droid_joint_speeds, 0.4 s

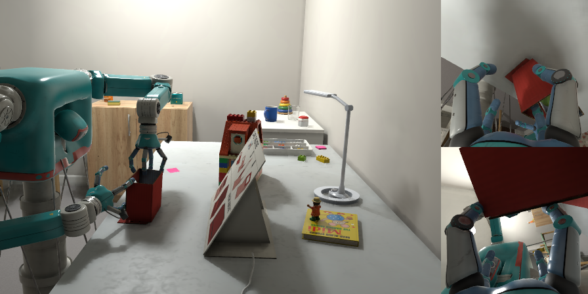R joints -15 21 -17 120 -73 57 -20, 277 -80 109, 21 97 10, -88 23 -41, 115, tips 0 -65 122, 64 0 123, 0 63 123, -63 0 123. L joints 80 46 -80 123 -99 72 94, 344 85 115, 0 -17 -98, 100 0 0, 80, tips 0 46 123, 46 0 123, 0 -47 123, -46 0 123. Torso joints 393. Base. Camera 644 -1297 538, -4 97 -23, 100 4 2

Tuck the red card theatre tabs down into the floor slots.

[-0.01, -0.01, 0.00, -0.01, 0.01, 0.01, -0.05, 0.20, 0.000, 0.005, 0.003, -0.001, 0.000, 0.001, 0.000, 0.000, 0.000, 0.000, 0.000, 0.000, 0.00, 0.00, 0.00, 0.00, 0.00, 0.00, 0.00, 0.36, 0.000, 0.000, 0.000, 0.000, 0.000, 0.000, 0.000, 0.000, 0.000, 0.000, 0.000, 0.000, 0.000, 0.000, 0.000, 0.000]
